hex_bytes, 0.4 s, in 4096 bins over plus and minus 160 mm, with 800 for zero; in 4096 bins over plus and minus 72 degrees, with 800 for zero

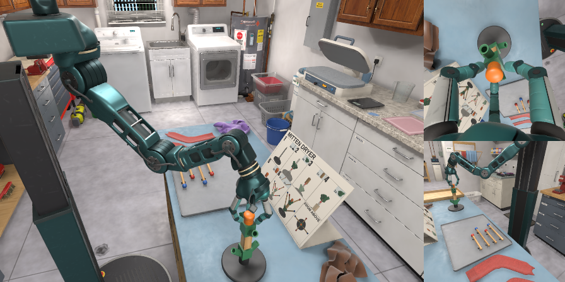R 118 594 546, 0 100 0, -79 0 61, 42, tips 0 -29 152, 26 15 152, -25 15 152. Base. Camera 834, 0 52 85, 100 -1 0

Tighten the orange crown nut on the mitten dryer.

800800800800800800C818008538037CF7E48008447D4801800800800
